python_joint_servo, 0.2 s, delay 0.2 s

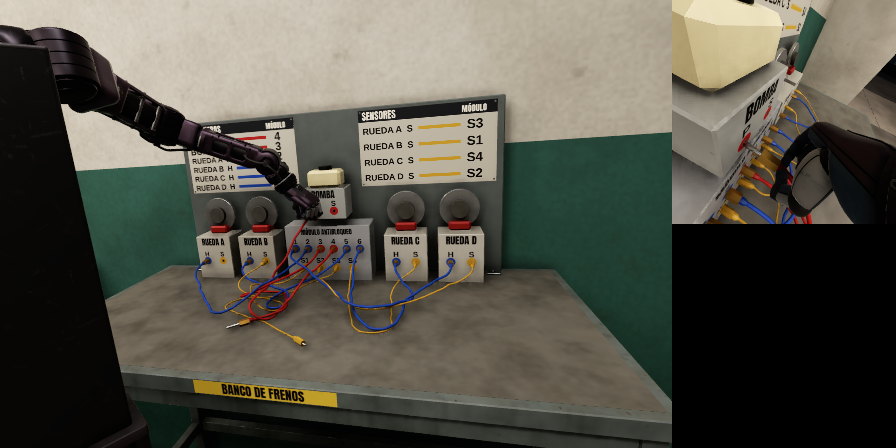R joints 72 40 124 81 -73 -34 24, 121 -681 197, 27 -19 -94, -85 -52 -13, 0, tips 14 30 90, 16 45 91, 5 38 53, -8 35 47, -18 34 43. Torso joints 936. Base. Camera -701 -34 423, 72 -66 -22, -68 -73 -7
arm.servo_j([1.258, 0.702, 2.159, 1.422, -1.278, -0.585, 0.416])
arm.gripper.move(0.000)
arm.move_thumb(0.014, 0.030, 0.090)
arm.move_index(0.016, 0.045, 0.091)
arm.move_middle(0.005, 0.038, 0.053)
arm.move_ring(-0.008, 0.035, 0.047)
arm.move_little(-0.018, 0.034, 0.043)
torso.move(0.936)
base.move(0.000, 0.000, 0.000)

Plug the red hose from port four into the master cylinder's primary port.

arm.servo_j([1.263, 0.709, 2.165, 1.442, -1.165, -0.590, 0.331])
arm.move_thumb(0.016, 0.043, 0.082)
arm.move_index(0.019, 0.032, 0.083)
